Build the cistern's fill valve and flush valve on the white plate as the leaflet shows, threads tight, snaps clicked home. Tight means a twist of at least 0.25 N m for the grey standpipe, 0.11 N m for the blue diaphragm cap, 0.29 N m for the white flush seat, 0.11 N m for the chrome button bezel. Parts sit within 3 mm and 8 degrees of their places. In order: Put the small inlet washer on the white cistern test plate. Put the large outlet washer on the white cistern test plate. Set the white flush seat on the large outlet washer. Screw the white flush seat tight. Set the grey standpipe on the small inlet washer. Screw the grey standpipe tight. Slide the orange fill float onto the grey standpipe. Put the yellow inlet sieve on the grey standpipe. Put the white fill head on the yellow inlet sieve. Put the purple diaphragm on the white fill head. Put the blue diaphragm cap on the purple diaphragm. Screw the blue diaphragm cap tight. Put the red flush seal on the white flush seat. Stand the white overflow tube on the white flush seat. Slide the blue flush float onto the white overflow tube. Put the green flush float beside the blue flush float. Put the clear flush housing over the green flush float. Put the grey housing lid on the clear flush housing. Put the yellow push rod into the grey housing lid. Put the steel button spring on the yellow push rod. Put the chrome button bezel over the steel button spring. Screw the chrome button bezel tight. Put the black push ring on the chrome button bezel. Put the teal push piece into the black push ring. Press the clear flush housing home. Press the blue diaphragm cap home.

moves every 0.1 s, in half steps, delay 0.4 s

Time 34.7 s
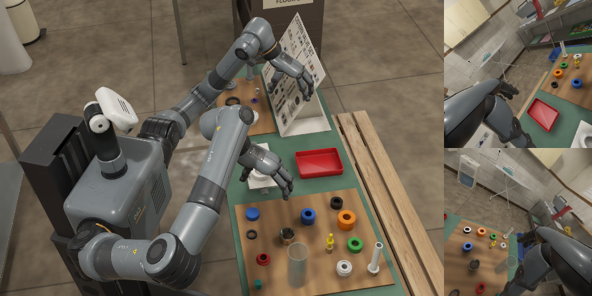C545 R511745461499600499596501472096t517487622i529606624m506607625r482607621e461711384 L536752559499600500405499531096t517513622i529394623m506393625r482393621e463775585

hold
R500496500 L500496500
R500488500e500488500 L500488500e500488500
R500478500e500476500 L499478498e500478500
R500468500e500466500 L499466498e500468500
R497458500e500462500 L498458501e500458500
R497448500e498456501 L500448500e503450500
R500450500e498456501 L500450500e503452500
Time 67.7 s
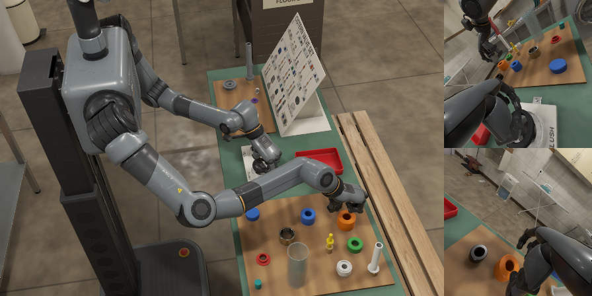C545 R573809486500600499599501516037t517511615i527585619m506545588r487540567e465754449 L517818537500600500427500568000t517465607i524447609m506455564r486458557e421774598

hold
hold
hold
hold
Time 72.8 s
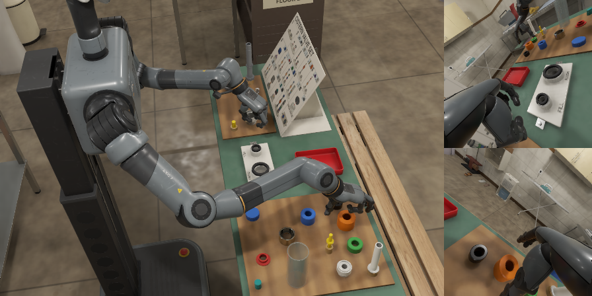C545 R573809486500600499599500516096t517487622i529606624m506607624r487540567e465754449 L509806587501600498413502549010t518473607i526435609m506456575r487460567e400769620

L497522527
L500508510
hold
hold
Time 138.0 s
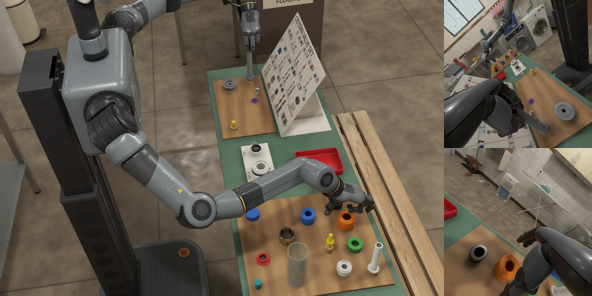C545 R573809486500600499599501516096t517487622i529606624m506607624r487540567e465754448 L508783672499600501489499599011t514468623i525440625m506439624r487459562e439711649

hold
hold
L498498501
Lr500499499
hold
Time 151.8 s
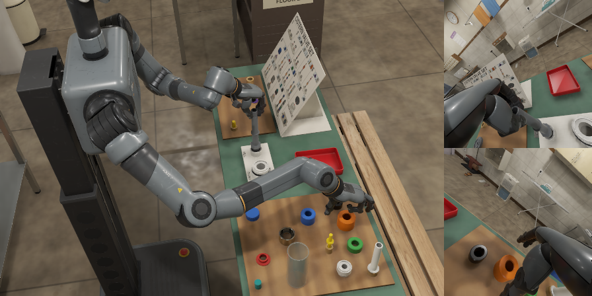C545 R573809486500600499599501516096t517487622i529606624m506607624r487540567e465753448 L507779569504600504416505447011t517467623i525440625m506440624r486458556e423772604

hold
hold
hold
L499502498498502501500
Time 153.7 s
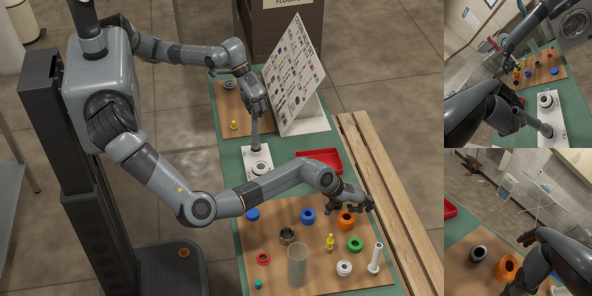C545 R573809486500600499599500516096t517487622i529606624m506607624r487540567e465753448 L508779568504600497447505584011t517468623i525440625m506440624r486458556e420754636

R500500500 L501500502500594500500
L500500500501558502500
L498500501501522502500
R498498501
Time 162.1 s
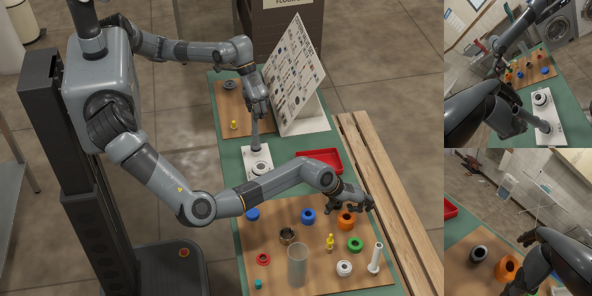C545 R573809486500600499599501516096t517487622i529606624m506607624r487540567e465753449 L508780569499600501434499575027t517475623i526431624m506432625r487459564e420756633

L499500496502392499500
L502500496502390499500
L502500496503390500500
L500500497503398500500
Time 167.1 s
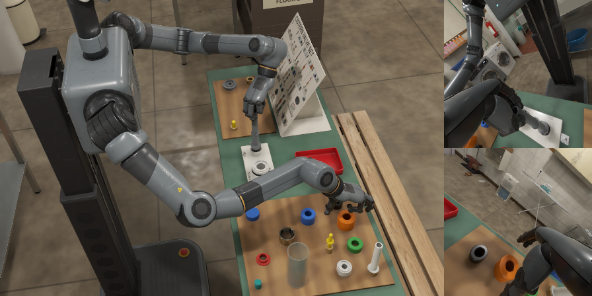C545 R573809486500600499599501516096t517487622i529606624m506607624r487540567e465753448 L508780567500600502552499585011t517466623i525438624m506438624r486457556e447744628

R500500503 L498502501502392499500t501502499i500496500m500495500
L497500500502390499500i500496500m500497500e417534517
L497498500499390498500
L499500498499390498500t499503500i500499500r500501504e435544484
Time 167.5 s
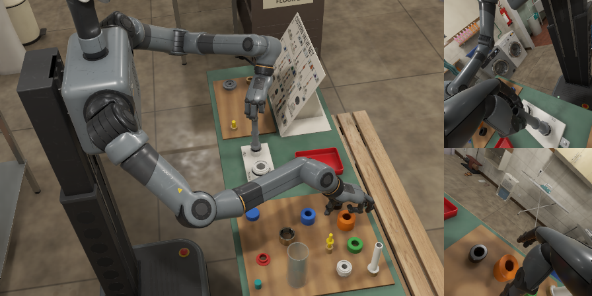C545 R573809485500600499599501516096t517487622i529606624m506607624r487540567e465753448 L508780567499600502527499596017t517470623i525436624m506437624r487458557e441746631

L499500498500392497500t499503501m500499500r500501505
L498500497502392499500r500502506
L500498497502390499500i500500501r500501506
L500498497500390497500r500500505
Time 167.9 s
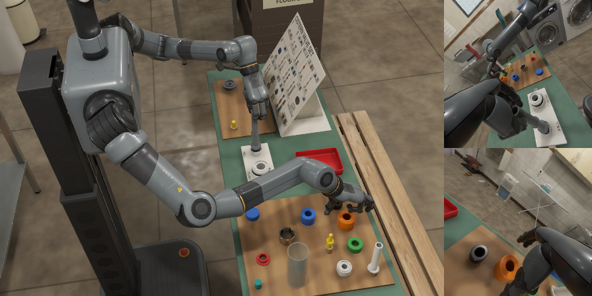C545 R573809486500600499599501516096t517487622i529606624m506607624r487540567e465753448 L509780568498600502450497587022t518472622i525432624m506433624r487458557e425753635

L500500497503390498500
L500500497503390498500
R500500497 L502498496502390499500r500500501
L502498496502398499500e540518389
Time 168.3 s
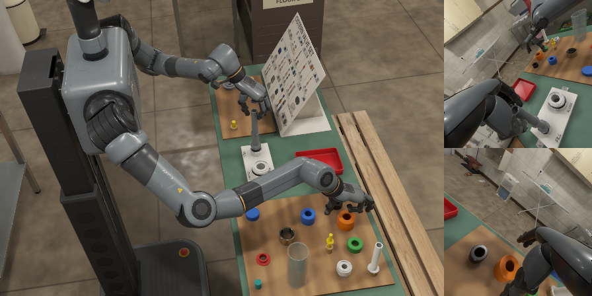C545 R573809486500600499599501516096t517487622i529606624m506607624r487540567e465753448 L508780569497600500403497525026t517475623i525432624m506432624r487460563e417763626

L499500496503434500500
R498500501 L498500497503474500500
hold
hold
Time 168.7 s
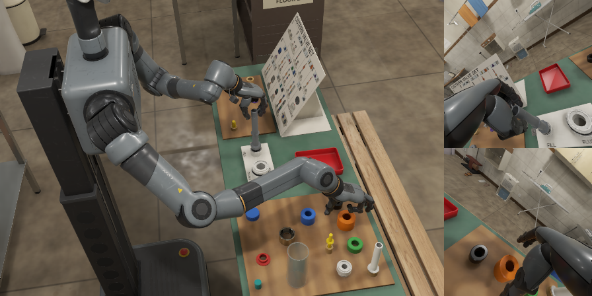C545 R573809486500600499599500516096t517487622i529606624m506607624r487540567e465753448 L507780569499600498420498440026t517475623i525432625m506432624r487460566e425772601

hold
hold
hold
hold
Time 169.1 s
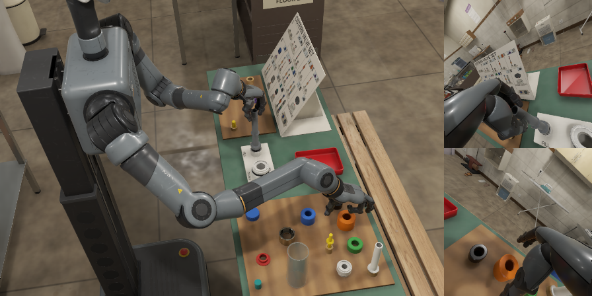C545 R573809485500600499599501516096t517487622i529606624m506607624r487540567e465753448 L507780569500600499434499425026t517475623i525432625m506432624r487460567e426772597

hold
L498500501500502500500t500499501i500503500m500501501
L500498500500504500500t500496501i499506500m500504501
L500498500500504500500t500495500
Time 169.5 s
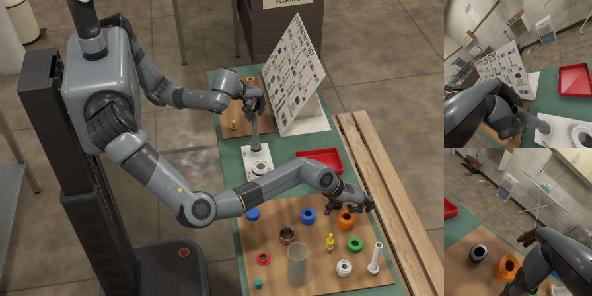C545 R573809486500600499599501516096t517487622i529606624m506607624r487540567e465753448 L507780569500600499434499425026t517475623i525432625m506432624r487460567e426772597

L500498500500504500500t500494500i499506500m500506500
L500500500500508500500t500494499i500501499m500506499
L500500500500510500500i500500499m500506499
L499500498500516500500t500492498i499507498m500504498
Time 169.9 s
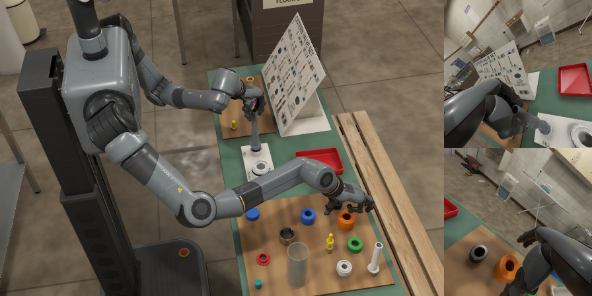C545 R573809486500600499599501516096t517487622i529606624m506607624r487540567e465753448 L507780569500600499432499426022t517473624i525435625m506434625r487460567e426772597

L499500498500526500500t502477492i499516496m500510495r500500497
L500500500500544500500t503472488i498519494m500513493
L498500501500560500500r500500497
L500500503500578500500t503472488m500514494r500500497
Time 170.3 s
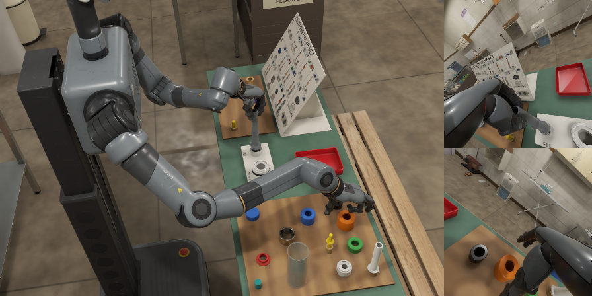C545 R573809486500600499599501516096t517487622i529606624m506607624r487540567e465753448 L507780569499600500428499431016t517469624i525436625m506438625r487460567e425772599

L500500503500592500500t503471487i499518493r500500497
L501500504498598501500t504467485i498520493m500516493r500500497
L502500503498598501500t505464482i498522491m500518491r500500497
L502500503498598501500t505462481
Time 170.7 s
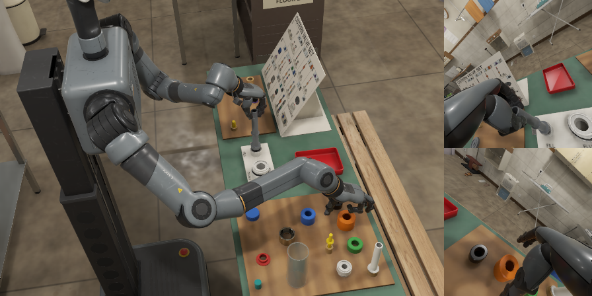C545 R573809486500600499599501516096t517487622i529606624m506607624r487540567e465753448 L507780569499600500408499462012t517467623i525438625m506439624r487460564e420771610

L503500505498598501500r500499497
L503500505498598501500
L505500504498598501500
L507500503498598501500r500499499
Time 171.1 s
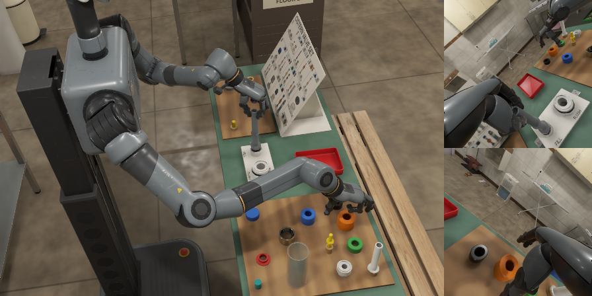C545 R573809486500600499599500516096t517487622i529606624m506607624r487540567e465753448 L508780569499600501403499523012t517468623i525439625m506439624r487460560e417766622

L507500503498598501500
L506500501500600500500e575468489
L506500501500600500500
L506500498501600502500
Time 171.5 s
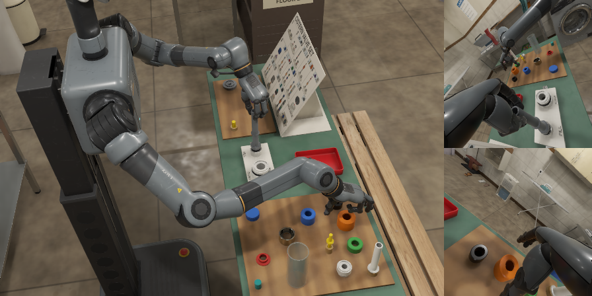C545 R573809486500600499599500516096t517487622i529606624m506607624r487540567e465753448 L509780568499600501451498587012t517468623i525439625m506439624r487459557e426753635

L506500498501592502500
L506500498501558502500
hold
L503500498500504500500
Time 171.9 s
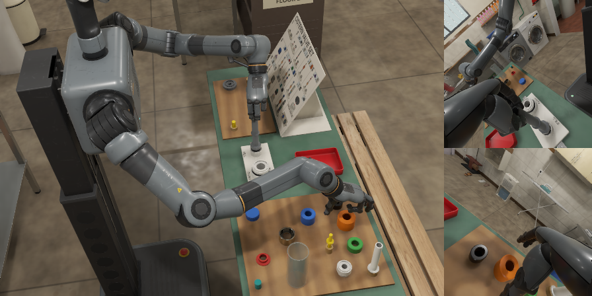C545 R573809486500600499599500516096t517487622i529606624m506607624r487540567e465753448 L508780567501600501522499597011t518467623i525439625m506440624r487458557e442746631

hold
hold
hold
hold
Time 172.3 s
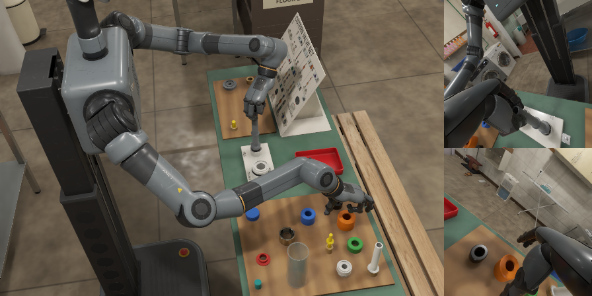C545 R573809486500600499599500516096t517487622i529606624m506607624r487540567e465753448 L508780567500600501554499584011t518467623i525438625m506440624r487458557e448743628

hold
Lt502462480i498523490r500499499
Lt501470487i499518493m500513494r500499500
L503500498501496502500t500489497i500506498m500505498r500500501
L504500499502490499500t501501500i500499500m500499500r500501501
L504500499502478499500t501501500i500499500r500501500
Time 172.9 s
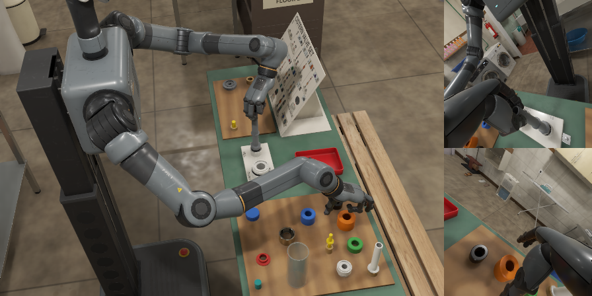C545 R573809486500600499599500516096t517487622i529606624m506607624r487540567e465753448 L508780567500600501555499584011t518467623i525438625m506440624r487458557e448743628

L504500499500462500500t500502500i500499500m500498500
L503500500500434500500t500501500i500499500m500498500
R501500502 L498500501500406500500t499505499i500496499m500494500r500500501
R500498503 L495500503500394500500t499506500i501495499m500494500r500501505e415534528
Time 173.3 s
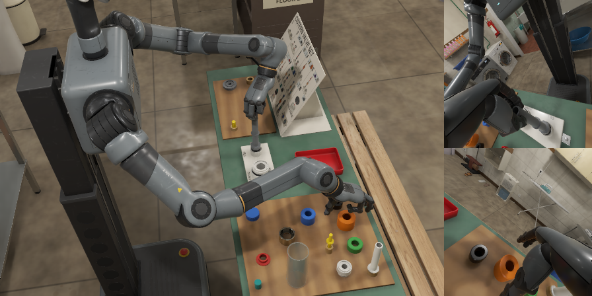C545 R573809486500600499599500516096t517487622i529606624m506607624r487540567e465753448 L509780567500600501548499588016t519470624i525436626m506438625r487458557e446744629

L495500503500392500500t498505500
L497500500500392497500t499501500i500499500r500501506
L499500498500392497500r500501505e435542484
L500500497500392500500r500500504
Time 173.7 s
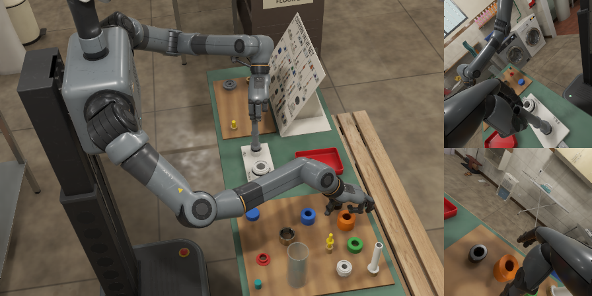C545 R573809486500600499599501516096t517487622i529606624m506607624r487540567e465753448 L510780567499600502498498600022t518473623i525433625m506435624r487458557e437747633

L500500497500392500500r500500503
L498500497502392499500
L498500497502390499500
R500500497 L499500496502390499500
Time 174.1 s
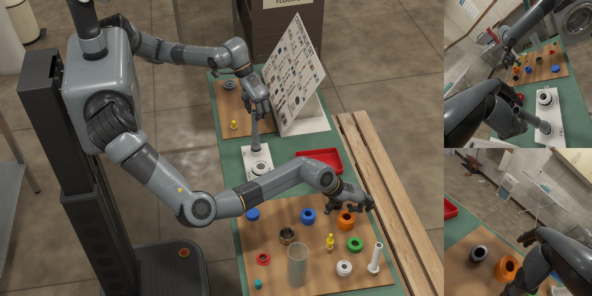C545 R573809486500600499599501516096t517487622i529606624m506607624r487540567e465753448 L509780569498600501427498568027t517475623i526431625m506432625r487460565e421755634

L501500494503390498500
L501502494503392500500
L499500496503400500500
L499500496503436500500
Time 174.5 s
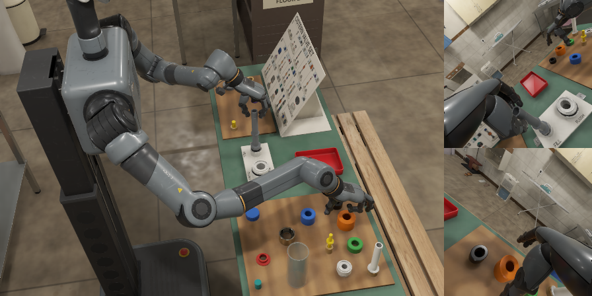C545 R573809486500600499599500516096t517487622i529606624m506607624r487540567e465753448 L508780569499600498401499485027t517475623i525431625m506432625r487460567e419768617

R498500501
hold
L497500502501500502500
hold
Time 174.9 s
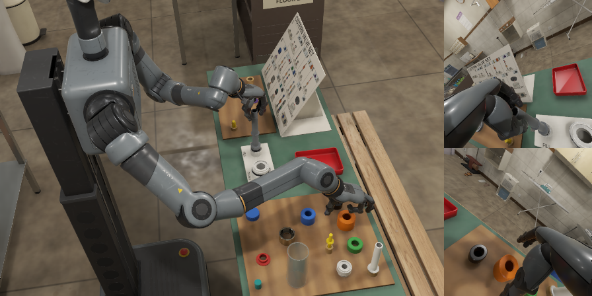C545 R573809485500600499599501516096t517487622i529606624m506607624r487540567e465753448 L507780568501600499432499427027t517475623i525431625m506432625r487460567e427772599

hold
hold
hold
hold
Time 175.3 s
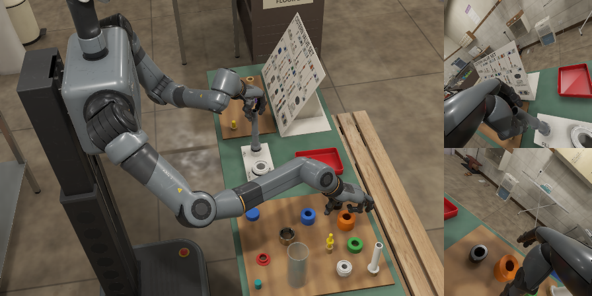C545 R573809486500600499599500516096t517487622i529606624m506607624r487540567e465753448 L507780569500600499433499426027t517475623i525431625m506432625r487460567e427772598

Lt500496500i499505500m500505500
L501498502500502500500
L501498502500504500500i499506500m500505500
L500500500500506500500t499497500i499506500m500505500
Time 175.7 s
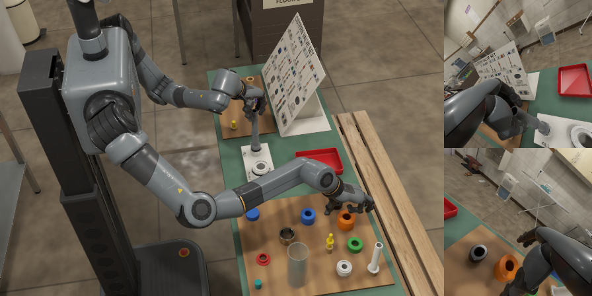C545 R573809486500600499599501516096t517487622i529606624m506607624r487540567e465753448 L507780569500600499433499426027t517475623i525431625m506432625r487460567e427772598

L500500500500508500500t499497500i499506500m500505500
L499500498500510500500m500500499
L497500500500516500500t501494498i500505498m500504498
L497500500500526500500t502479493i499512495m500511495r500500497
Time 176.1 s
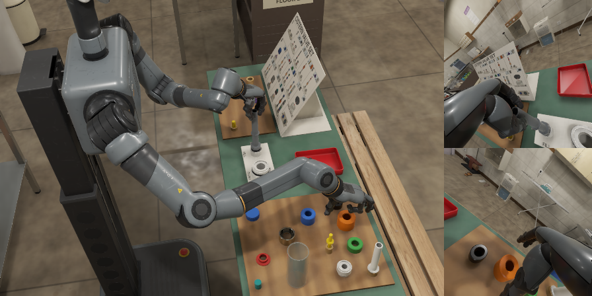C545 R573809486500600499599501516096t517487622i529606624m506607624r487540567e465753448 L507780569500600499432499427018t517471623i525437625m506437625r487460567e427772599

L497500500500544500500t504467486i499519492m500517492
L497498500500560500500t503472489i499516494m500514494r500500497
L496498501498578501500t503474489r500500497
L496500501498592501500t503473489r500500497
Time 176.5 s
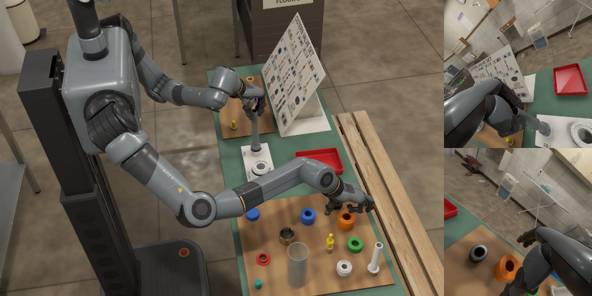C545 R573809486500600499599501516096t517487622i529606624m506607624r487540567e465753448 L507780569500600500425500434014t517470623i525439625m506438624r487460567e426772601

L497500502498598501500t503470486i499518492m500516492r500500497
L497500502498598501500t504467484i498520491m500518491r500500497
L497500502497598500500t504465483i498521491
L497500502497598500500m500519490r500499497
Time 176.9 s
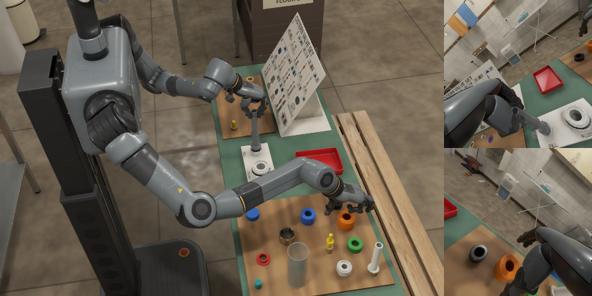C545 R573809486500600499599501516096t517487622i529606624m506607624r487540567e465753448 L508780569499600500401499487012t517468623i525440625m506439624r487460562e419769616

L498500504498598501500
L499500506501598502500
R500500500 L499500506500598500500r500499499
L499500506498598501500e564464504
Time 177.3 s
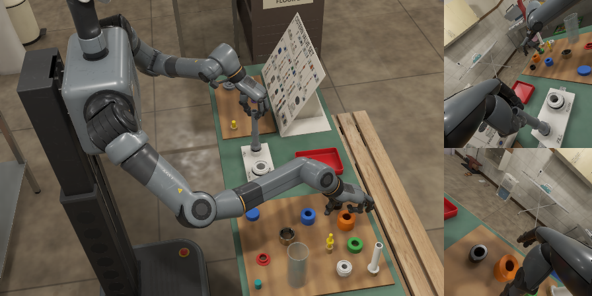C545 R573809486500600499599501516096t517487622i529606624m506607624r487540567e465753448 L508780568499600500413499549011t517467623i525440625m506439624r487460559e417762627

R500498503 L501500504500600503500
L501500504500600503500
L501500504501600502500
L502500503501592502500
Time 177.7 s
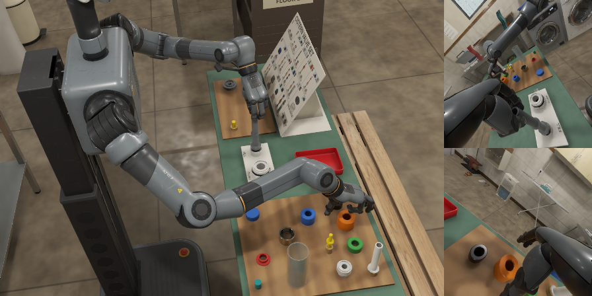C545 R573809485500600499599501516096t517487622i529606624m506607624r487540567e465753448 L508780568500600501468499595011t516467623i525440625m506439624r487458557e425752636

L501498502501558502500
L501498502501522502500
hold
R499500498 Lt506471487i499517493m500516492r500499499
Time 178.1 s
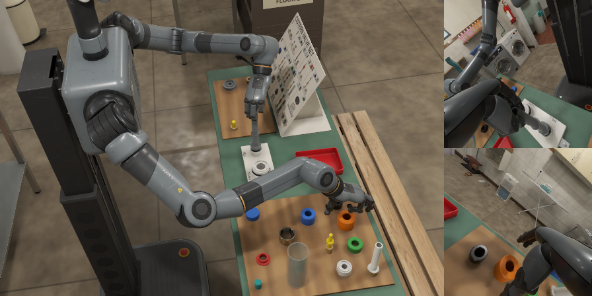C545 R573809486500600499599500516096t517487622i529606624m506607624r487540567e465753448 L508780567500600501539499592011t516467623i525440625m506439624r487458557e441745632

Lt505474489i499515494m500514493
Lt506470487i499517493m500516492
Lt506467484i498519492m500518491
Lt505473489i499516494m500515493
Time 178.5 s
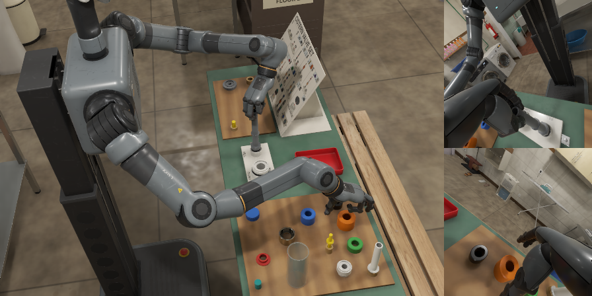C545 R573809486500600499599500516096t517487622i529606624m506607624r487540567e465753448 L508780567499600501555500584011t516467623i525440625m506439624r487458557e447743629

Lt503482494i499510496m500510496
L500500500500496500500t501495499i500503499m500503499
L498500501500488500500t500501500i500499500m500499500
L498500501500476500500t500501500i500499500
L498500501500462500500t500501500i500498500m500498500
L497500500502432499500t500502500i500498500m500498500
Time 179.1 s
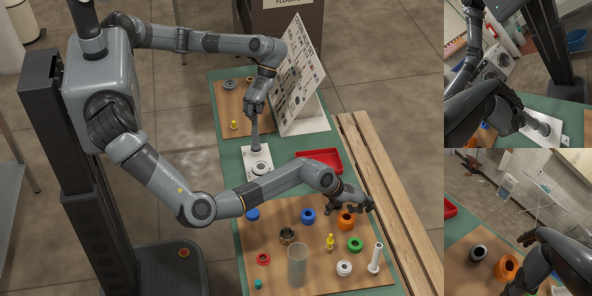C545 R573809486500600499599501516096t517487622i529606624m506607624r487540567e465753448 L508780567499600501554500584012t516468623i525440625m506439625r486457556e448743629

L497500500502406499500t501505500i501493500m500494500r500501502
L496500498499394498500i501493499m500495499r500502506e412534525
L496500498499392498500r500503507
L498500497499392498500i500498500m500499500r500502507
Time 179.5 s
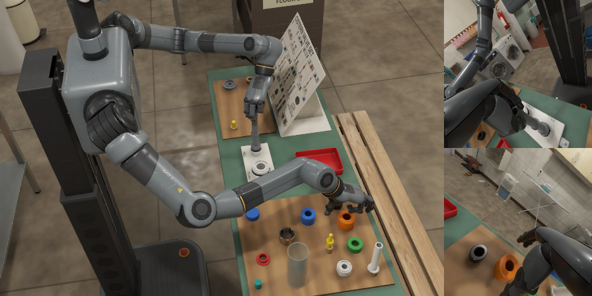C545 R573809486500600499599501516096t517487622i529606624m506607624r487540567e465753448 L508780567499600502525499597018t516470623i525437625m506435625r486457556e440745633

L499500496502392499500i500500501m500501500r500501505e440542484
L499500496502392499500
L499500496502392499500i500501500m500501500r500500502
L500500497502392499500
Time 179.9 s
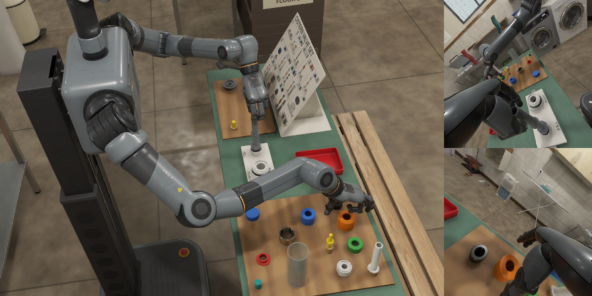C545 R573809486500600499599501516096t517487622i529606624m506607624r487540567e465753448 L508780568498600501448499586028t517475623i526430624m506431624r487460563e423752636

L502500496502392499500
L502500496502392499500
R500500500 L502500496503394500500
L502502499503400500500
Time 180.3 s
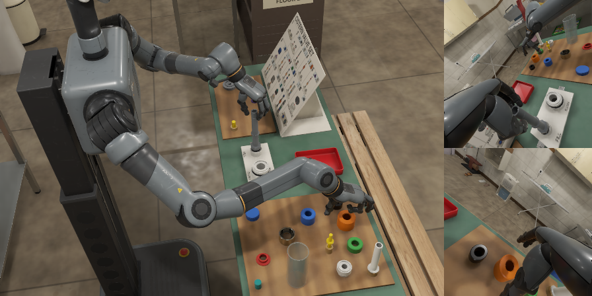C545 R573809486500600499599501516096t517487622i529606624m506607624r487540567e465753448 L508780569498600499403498522027t517475623i525431625m506432624r487460566e417763627

L502500499503410500500e537520403
L499502498504436502500e521516415
L499500498504470502500
hold
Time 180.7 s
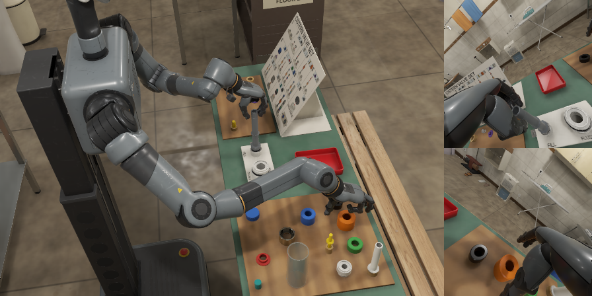C545 R573809486500600499599500516096t517487622i529606624m506607624r487540567e465753448 L507780569499600498411498455027t517475623i525432625m506432624r487460566e421769613

hold
R500498503 L498502501
hold
L500500497
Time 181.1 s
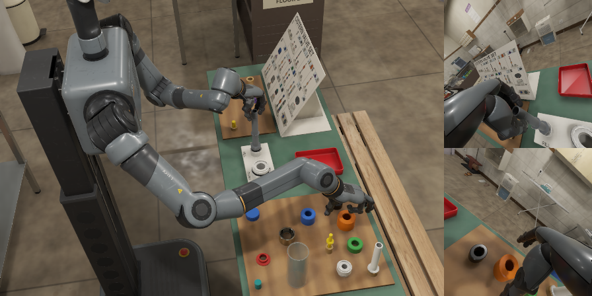C545 R573809485500600499599501516096t517487622i529606624m506607624r487540567e465753448 L507780569500600499434499425027t517475623i525432625m506432624r487460566e426772597

R500500497
L499500498t500499500i500502500m500502500
R500500500 L498502501500502500500t500496500i500505500m500505500
L498504501500504500500
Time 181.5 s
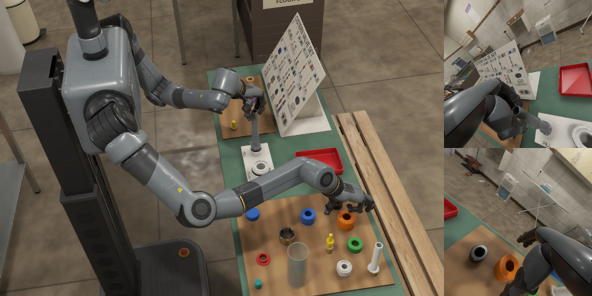C545 R573809486500600499599501516096t517487622i529606624m506607624r487540567e465753448 L507780569499600499434499425027t517475623i525432625m506432624r487460566e426772597

L500502500500504500500t500496500i500505500m500505500
L500500500500504500500t500497500i500501500m500505500
L500500500500506500500t500497500m500505500
L499500498500510500500t500497500m500502500
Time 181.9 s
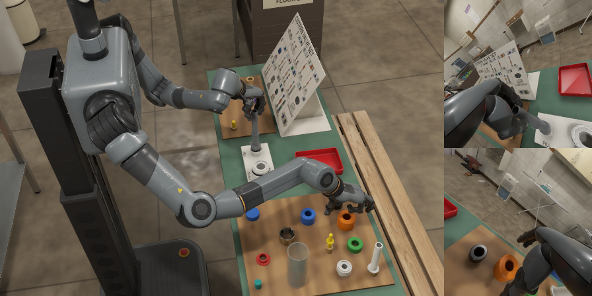C545 R573809486500600499599501516096t517487622i529606624m506607624r487540567e465753448 L507780569499600500433499426020t517472623i525435625m506436624r487460566e426772597

L499500498500516500500t501489497i499508498m500505498r500500499
L498500501500526500500t503475491i499516495m500512494r500500497
L498500501500542500500t504469486i498519493m500516491
L500500500497558500500m500514492r500500497
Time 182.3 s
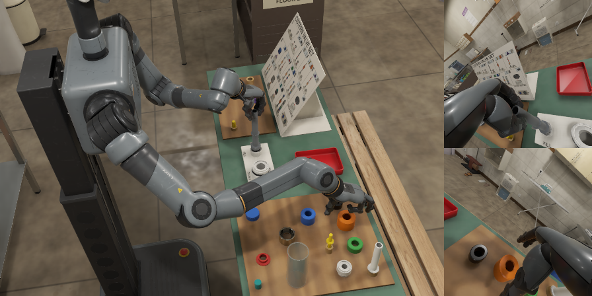C545 R573809486500600499599501516096t517487622i529606624m506607624r487540567e465753448 L507780569499600500430499429016t517470623i525436625m506439625r487460566e426772598

L500500500498576501500t503468485i498520492m500515492r500500497
L499500498500590500500t504467484i498522492m500516492r500500497e470476580
L499500498500596500500t504465482i498523491m500518491r500500497
L499500498498598501500r500500497
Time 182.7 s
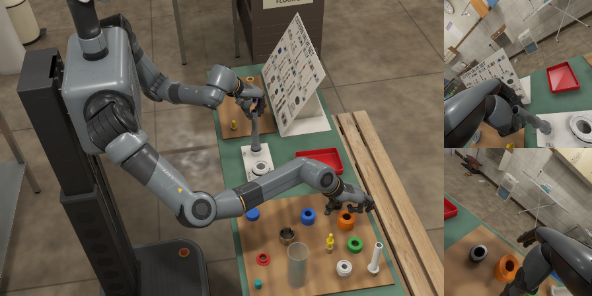C545 R573809486500600499599501516096t517487622i529606624m506607624r487540567e465753448 L507780570499600500411499454012t517467623i525437625m506441624r487460563e421772606

L499500498498598501500
L499500498498598501500t506465483r500499498
L499500498500598503500
L499500498500600503500
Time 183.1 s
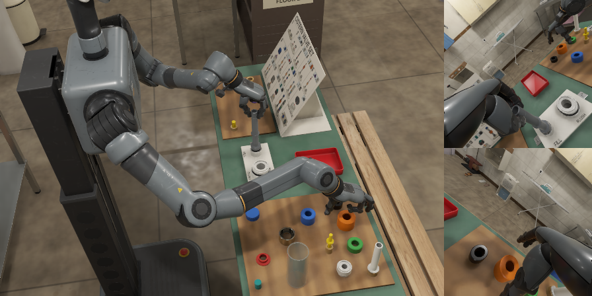C545 R573809486500600499599501516096t517487622i529606624m506607624r487540567e465753448 L508780569499600501402499521011t516466622i525437625m506441624r487460560e416765623

L498500497500600503500t508465482m500518490r500499499e557460519
L498502497500598503500
R498500501 L497502500500598503500
L497500500498598501500r500499499
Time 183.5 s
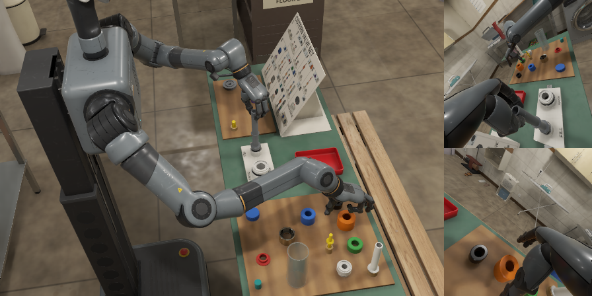C545 R573809486500600499599501516096t517487622i529606624m506607624r487540567e465753448 L509780568499600501442498581011t515467623i525437625m506441624r487459558e422755634

L496500498498598501500
L494500499501594502500
L494498499501562502500
L496498501501524502500
